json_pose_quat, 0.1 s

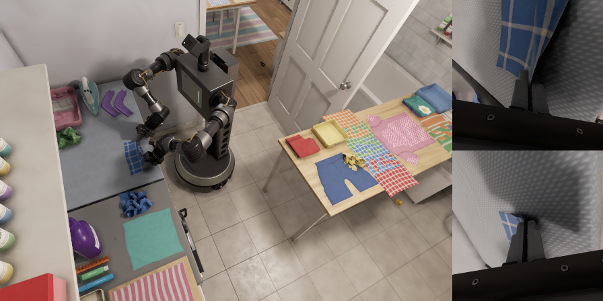R 526 -46 859, 64 -20 -74, -71 22 -67, 3. L 588 159 859, 64 -20 -74, -71 22 -67, 2. Base. Camera 796 997 2238, -41 -39 -83, -78 62 9
{"right": {"position": [0.526, -0.046, 0.859], "rotation": [0.213, -0.555, 0.751, -0.287], "gripper": 0.003}, "left": {"position": [0.588, 0.159, 0.859], "rotation": [0.212, -0.555, 0.751, -0.287], "gripper": 0.002}, "base": [0.000, 0.000, 0.000]}

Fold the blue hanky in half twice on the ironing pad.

{"right": {"gripper": 0.017}, "left": {"gripper": 0.004}}
